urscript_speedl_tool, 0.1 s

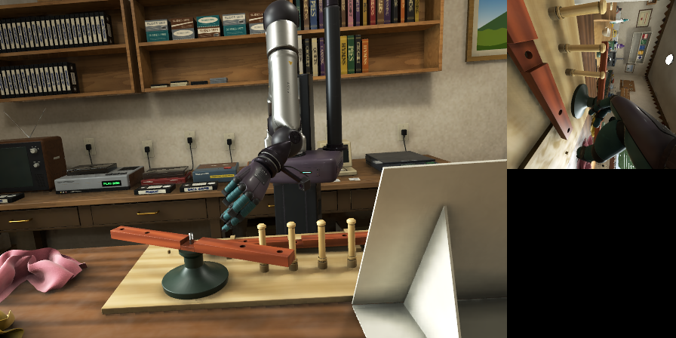R -75 250 742, -76 64 1, -1 0 -100, 52, tips 15 8 126, 22 87 127, 5 63 117, -10 40 66, -21 39 59. Base. Camera 348, -1 19 98, 100 7 0

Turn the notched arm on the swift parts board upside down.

speedl(in_tool([0.000, 0.000, 0.000, 0.00, 0.00, 0.00]), a=5)
rq_move(71)
set_thumb([0.000, -0.033, -0.008])
set_index([-0.018, 0.040, -0.008])
set_middle([0.004, -0.022, -0.101])
set_ring([0.000, 0.000, 0.000])
set_little([0.000, 0.000, 0.000])
set_base([0.000, 0.000, 0.00])
